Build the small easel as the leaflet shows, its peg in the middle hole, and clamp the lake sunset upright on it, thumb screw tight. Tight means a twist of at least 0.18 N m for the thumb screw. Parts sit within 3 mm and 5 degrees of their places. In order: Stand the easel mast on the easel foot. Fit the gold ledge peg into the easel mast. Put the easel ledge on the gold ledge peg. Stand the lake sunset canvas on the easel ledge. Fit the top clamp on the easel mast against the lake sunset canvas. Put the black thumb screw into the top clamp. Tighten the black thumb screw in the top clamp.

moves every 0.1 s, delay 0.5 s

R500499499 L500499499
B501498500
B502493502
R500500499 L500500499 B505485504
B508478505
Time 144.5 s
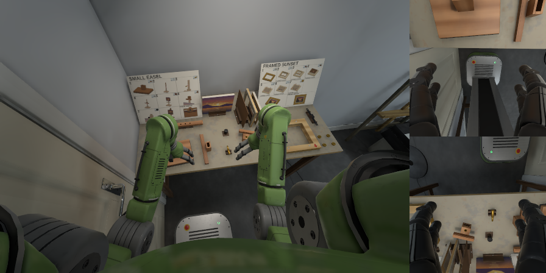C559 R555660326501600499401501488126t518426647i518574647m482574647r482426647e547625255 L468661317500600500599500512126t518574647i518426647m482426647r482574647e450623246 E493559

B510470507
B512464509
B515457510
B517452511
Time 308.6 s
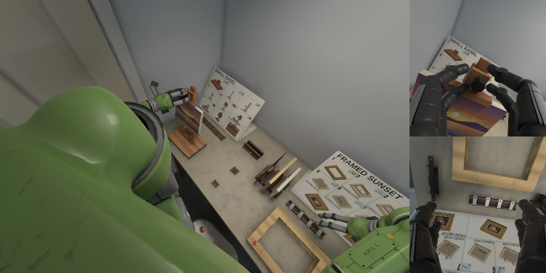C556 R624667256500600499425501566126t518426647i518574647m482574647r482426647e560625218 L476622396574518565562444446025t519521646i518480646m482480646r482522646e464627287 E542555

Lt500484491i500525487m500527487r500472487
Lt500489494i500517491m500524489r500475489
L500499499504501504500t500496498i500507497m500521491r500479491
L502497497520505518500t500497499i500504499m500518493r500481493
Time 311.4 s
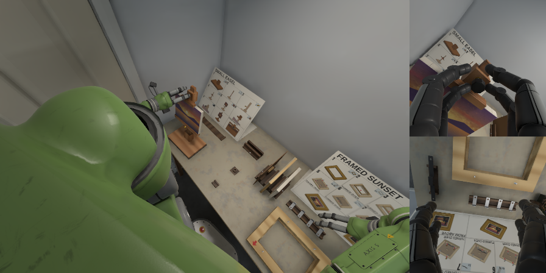C556 R624667256500600499425501566126t518426647i518574647m482574647r482426647e560625218 L476623397573518566556430456019t519517646i518483646m482482647r482520647e464626288 E542555

Lt500496498i500506497m500520491r500479491
Lt500497499i500505498m500519492r500480492
Li500504498m500518493r500481493
Lt500498499i500503499m500517493r500482493
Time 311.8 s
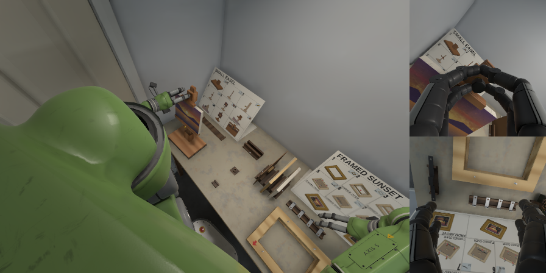C556 R624667256500600499425501566126t518426647i518574647m482574647r482426647e560625218 L476623397573517566556430456000t519508642i518497640m482484646r482518646e464626288 E542555

L500499498504501504500i500502499m500516493r500483493
L502497497519505518500t500498499i500502499m500515494r500484494
L504496495535509532500t500498499i500501499
L506496493542510538500t500499499
L506498492543510539500
L506500492543511539500
L505502492544511540500t500497499i500504499m500517493r500482493
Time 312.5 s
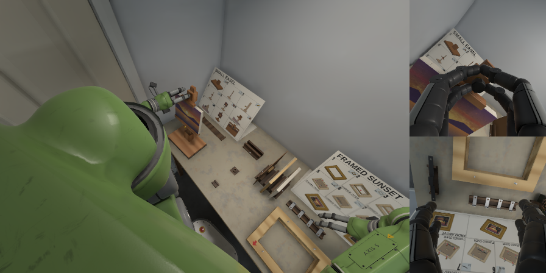C556 R624667256500600499425501566126t518426647i518574647m482574647r482426647e560625218 L476623397573518566558432455000t519509643i518497641m482484646r482519646e464626288 E542555

L504504493544511540500t500496499i500505498m500519492r500481492
L503505493539510536500
L500503494524506522500t500501500i500499500m500512495r500487495
L497500496505501504500t500508503i500488504m500501499r500497499
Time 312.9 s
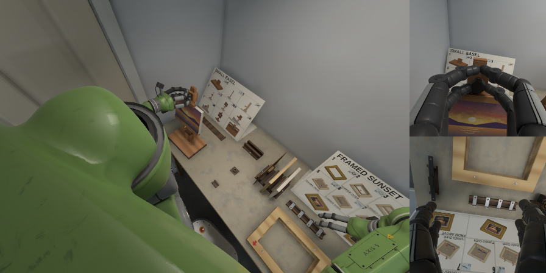C556 R624667256500600499425501566126t518426647i518574647m482574647r482426647e560625218 L478622395573518566567500426000t519509643i518496641m482484646r482519646e465630286 E542555

L495496499482496483500t500513503i500482505m500495500r500504501
L495494503465492468500t500511503i500483505m500494501r500505501
L494494505458490462500i500490502r500505501
L493495505457490461500
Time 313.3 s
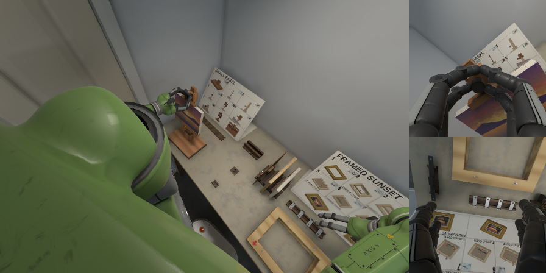C556 R624667256500600499425501566126t518426647i518574647m482574647r482426647e560625218 L480623392573518566535574442000t519509643i518496641m482484646r482518646e466634284 E542555

L494497505457489460500m500499500r500501500
L495500506456489460500m500501500
L496503506457490461500t500496499i500506499m500506498r500494499
L496503506461490464500t500498500i500502500m500503500r500498500
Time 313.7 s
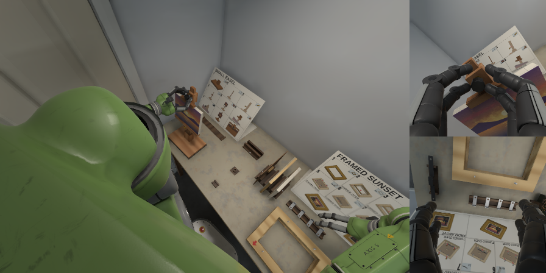C556 R624667256500600499425501566126t518426647i518574647m482574647r482426647e560625218 L479622392573518566549555432023t519520646i518482646m482480646r482521646e466632284 E542555

L498502503476494478500t500496500i500504500m500505500r500496500
Lt500497501i500504501r500496501
Lt500496500m500504500
Lt500496498i500507497m500508497r500492497
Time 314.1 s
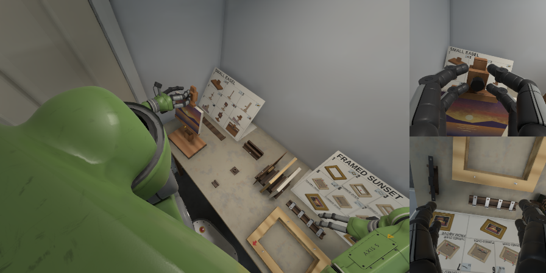C556 R624667256500600499425501566126t518426647i518574647m482574647r482426647e560625218 L477622395573518566568473432028t519522646i518478646m482477647r482523646e464628287 E542555

Lt500490495i500516492m500518492r500482492
L500499499504500504500t500487494i500520490m500523489r500477489
L502498497519504517500t500491496i500513494m500521491r500479491
L505497494535508531500t500496498i500506498r500480491
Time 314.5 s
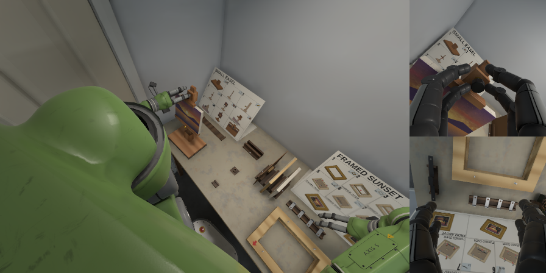C556 R624667256500600499425501566126t518426647i518574647m482574647r482426647e560625218 L476622397573518565556430456020t519518646i518482646m482481647r482520647e464626288 E542555

L506497493542510539500t500497499i500503499m500519492r500482492
L506498493543511540500t500498499i500502499m500518493r500483493
L505500493543511540500t500499499i500502499m500517493r500484493
L505502493544511539500t500499500i500501500m500516494r500485494
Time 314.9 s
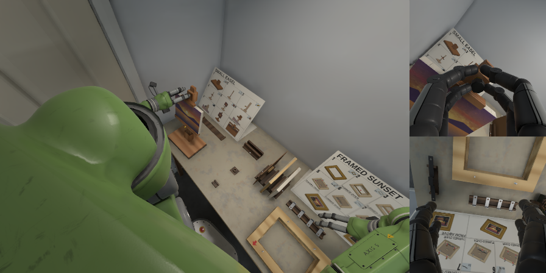C556 R624667256500600499425501566126t518426647i518574647m482574647r482426647e560625218 L476622397573518566558432455000t519508643i518496641m482483646r482518646e464626288 E542555

L504504493543511539500m500515494
L503505493539510536500i500501500
L500503494524506522500t500503501i500496502m500510497r500490497
L498499496505501504500t500509503i500488504m500501500r500499500
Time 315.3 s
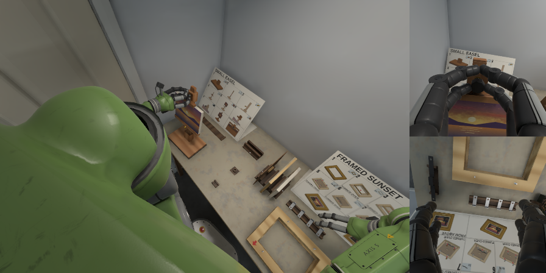C556 R624667256500600499425501566126t518426647i518574647m482574647r482426647e560625218 L478622395573518566567500426000t519508643i518496641m482483646r482518646e465630286 E542555

L495496499482496483500t500513503i500483505m500496501r500505501
L494494503465492468500m500495500
L493495505458490461500m500495500r500505501
L494497506457490461500m500498500r500502500
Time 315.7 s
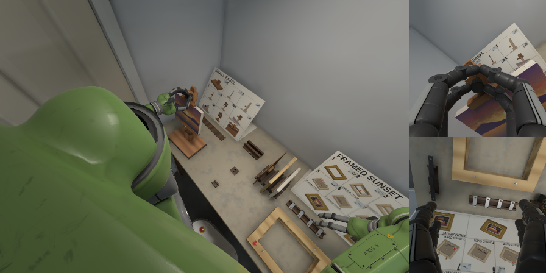C556 R624667256500600499425501566126t518426647i518574647m482574647r482426647e560625218 L480623392573518566535574442000t519509643i518495642m482483646r482517646e466634284 E542555

L494499506457490461500
L495500506456489460500i500501500r500499500
L496502506456489460500t500496499i500506498m500505498r500494498
L497503506461490464500t500498500i500503500m500503500r500497500
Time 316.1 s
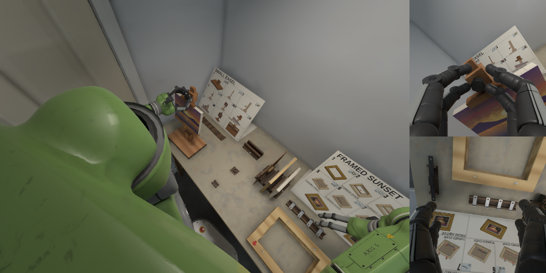C556 R624667256500600499425501566126t518426647i518574647m482574647r482426647e560625218 L479622392573518566548555432024t519521646i518481646m482480647r482521646e465633284 E542555

L498502504476494478500t500496500i500505500m500504500r500496500
Lt500497501m500503501r500497501
Lt500496500m500500501r500501500
Lt500496498i500507497m500507498r500492497
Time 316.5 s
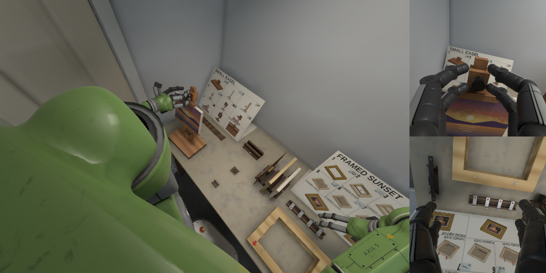C556 R624667256500600499425501566126t518426647i518574647m482574647r482426647e560625218 L477622395573518566568473432028t519522646i518478647m482477647r482523647e464628287 E542555

Lt500490495i500517493m500517493r500481492
Lt500486493i500522489m500524489r500474489
Lt500490495i500516492r500476490
Lt500495498i500508496m500521491r500478491
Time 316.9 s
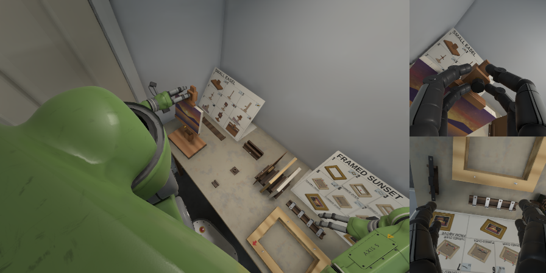C556 R624667256500600499425501566126t518426647i518574647m482574647r482426647e560625218 L476623397573518566556429456019t519518646i518483647m482481646r482520647e463626288 E542555

Li500506497m500520491r500479491
Lt500496499i500505498m500519492r500480492
Lt500497499r500481492
Li500504498m500518493r500482493
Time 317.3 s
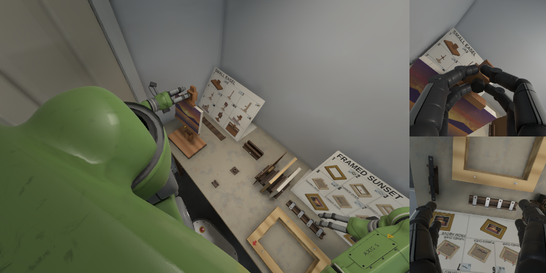C556 R624667256500600499425501566126t518426647i518574647m482574647r482426647e560625218 L476623397573518566556430456000t519509643i518497641m482483646r482518646e463626288 E542555

Lt500498499i500503498m500516493r500483493
L500499498504501504500t500499499i500502499m500515494r500484494
L502497496519504518500r500485494
L504496494535508531500t500499500i500502500m500514495
L505497493542510538500i500503499m500515494r500484494
L505498493543511539500t500497499i500504498m500517493r500482493
L506500492543511539500m500516494r500483494
L506502492544511540500t500498499i500502499m500515494r500484494
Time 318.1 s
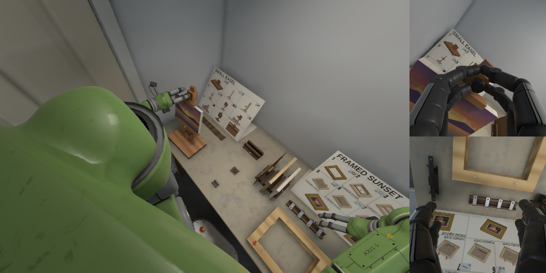C556 R624667256500600499425501566126t518426647i518574647m482574647r482426647e560625218 L476623397573518566559436452000t519510643i518496641m482483646r482518646e464626288 E542555

L504504493543510539500t500499499i500501499m500514494r500485494
L503505494539510536500t500499500i500501500m500514495r500486495
L502503496524506522500m500514495
Lt500498499i500503499m500516494r500485494
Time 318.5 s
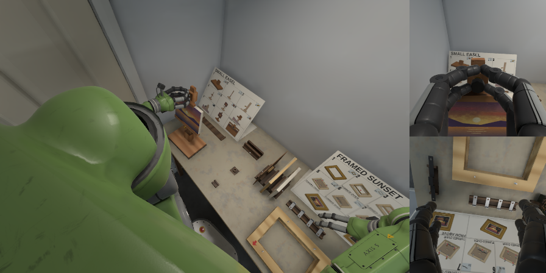C556 R624667256500600499425501566126t518426647i518574647m482574647r482426647e560625218 L478622395573518566565511425000t519510643i518497641m482483646r482518646e465630286 E542555

hold
Lt500499499i500502499m500515494r500486495
Li500500499m500514495r500487496
L498499498t500503501i500495501m500509497r500492497
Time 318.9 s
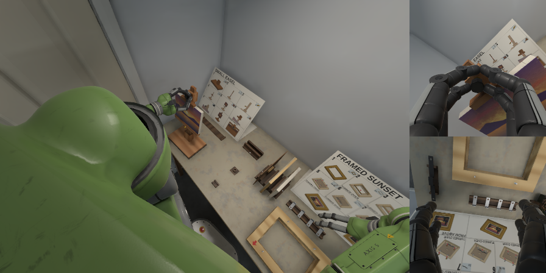C556 R624667256500600499425501566126t518426647i518574647m482574647r482426647e560625218 L480624392573518566531578445000t519510643i518496642m482482646r482517646e466634284 E542555

L496497497497499497500t500509503i500487504m500501500r500500499
L495495499481496483500t500512504i500483505m500496501r500505501
L495494502466492468500i500486504m500495501r500505501
L495495504458490461500t500505501m500495500r500505501
L494497505457489461500m500498500r500502501
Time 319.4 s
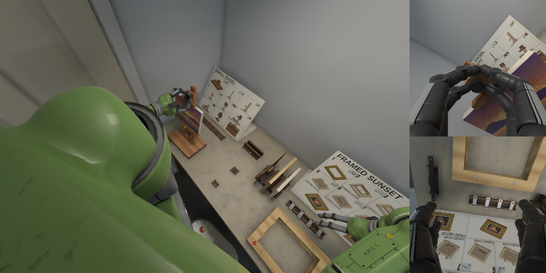C556 R624667256500600499425501566126t518426647i518574647m482574647r482426647e560625218 L480624392573518566529580447000t519510643i518496642m482482646r482517646e466634284 E542555

L494498506457489461500r500501500
L494500506457489460500t500498500i500501500m500501500r500499500
L495502507457489460500i500501500m500502500r500498500
L497503506461490464500t500496500i500504500m500503500r500496500
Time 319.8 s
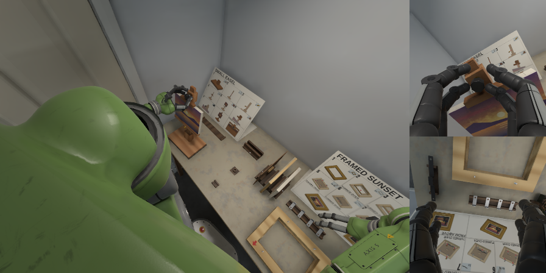C556 R624667256500600499425501566126t518426647i518574647m482574647r482426647e560625218 L478622393573518566553546429026t519522647i518480646m482479647r482521646e465633285 E542555

L498502503476494478500t500494500i500505500m500505500r500495500
L499501500i500505500m500505500r500494500
Lt500499499i500502499m500501499r500497499
Lt500497498i500507497m500507497r500492497
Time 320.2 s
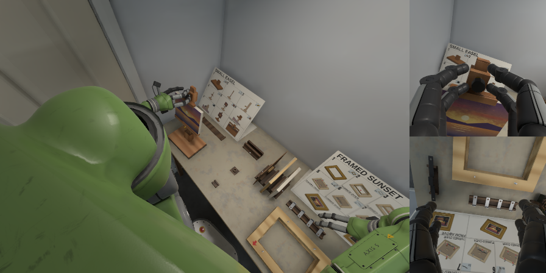C556 R624667256500600499425501566126t518426647i518574647m482574647r482426647e560625218 L476622395573518566567463436027t519522647i518479647m482478647r482523647e464629287 E542555

Lt500499500i500501500m500503500r500495499
Lm500504501r500495500
Lr500494500
L500499498504501504500m500505500r500493499
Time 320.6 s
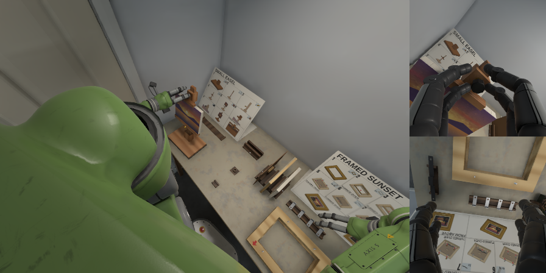C556 R624667256500600499425501566126t518426647i518574647m482574647r482426647e560625218 L476623397573518566556430456016t519516647i518483647m482482647r482520647e464626288 E542555

L502498497519505517500m500505499r500492498
L505497495534509531500r500491497
L506498493542510538500m500505498r500490497
L507500493544510540500m500506498
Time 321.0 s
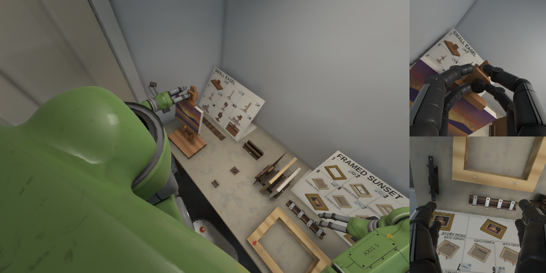C556 R624667256500600499425501566126t518426647i518574647m482574647r482426647e560625218 L476623397573518566557430456014t519515646i518485646m482482647r482520648e464626288 E542555

L506501493544511540500r500489497
L505501493543511539500m500507498r500490496
L505503493543511539500r500490496
L504503493540510536500t500503500i500497500m500505497r500493496
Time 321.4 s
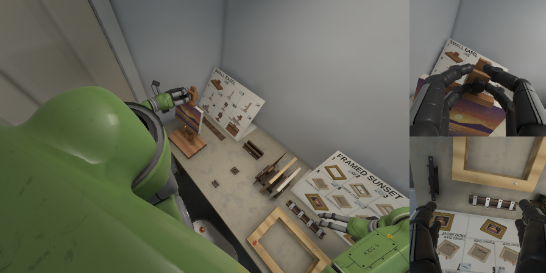C556 R624667256500600499425501566126t518426647i518574647m482574647r482426647e560625218 L477622396573518566568468434014t519515647i518485647m482482648r482519648e464628288 E542555

L501501494525506522500t500508500i500493500m500500497r500499497
L498498496505501504500i500493500m500500497r500500497
L496495500482496484500m500500498r500501498
L495494503466492469500r500501499
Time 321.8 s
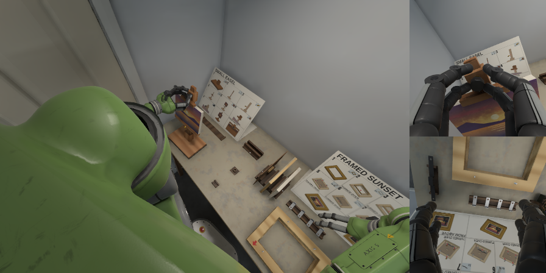C556 R624667256500600499425501566126t518426647i518574647m482574647r482426647e560625218 L479623393573518566551551431014t519515647i518485647m482482648r482517647e465632285 E542555

L494494505459490462500m500499500r500502500
L493495505457490460500m500498501r500502500
L493498505457490460500m500497501r500502501
L494500506457489461500t500498500i500501500m500499501
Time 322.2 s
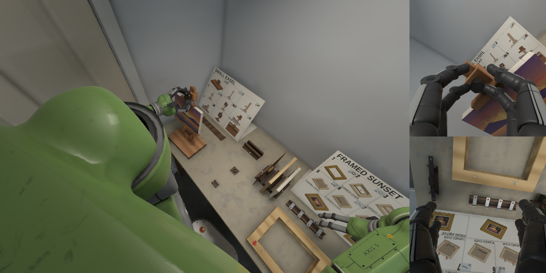C556 R624667256500600499425501566126t518426647i518574647m482574647r482426647e560625218 L479623392573518566533576444027t519522647i518479647m482481645r482517645e466634284 E542555

L496503507457489461500t500496499i500505499m500503500r500498501
L497504506461490465500t500497500i500503500m500501501r500500501
L498503503477494479500t500495500i500505500m500504501r500497501
L499500500492498492500i500504501m500504501r500502501
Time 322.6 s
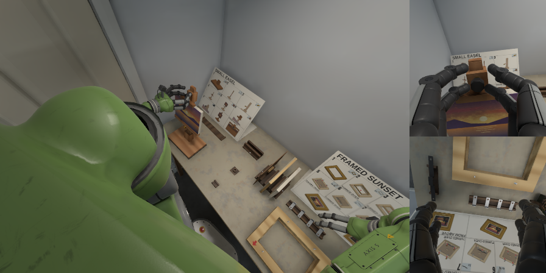C556 R624667256500600499425501566126t518426647i518574647m482574647r482426647e560625218 L477621394573517566566505425029t519523647i518477647m482479645r482520645e465631286 E542555

Lt500499500i500501500m500501500r500499500
Lt500493497i500511495m500512495r500487495
Lt500487494i500521490m500521490r500477490
Lt500485493i500522489m500524488r500475489
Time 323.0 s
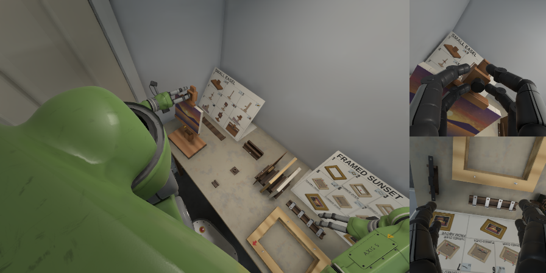C556 R624667256500600499425501566126t518426647i518574647m482574647r482426647e560625218 L476622397573518566558434453023t519519646i518481646m482480646r482520646e464627288 E542555

Lt500492496i500513494m500522490r500477490
L500499498504501504500t500496498i500506497m500520491r500479491
L502497496519504517500t500497499i500504499m500518493r500481493
L504496494534508531500t500498499i500503499m500517493r500482493
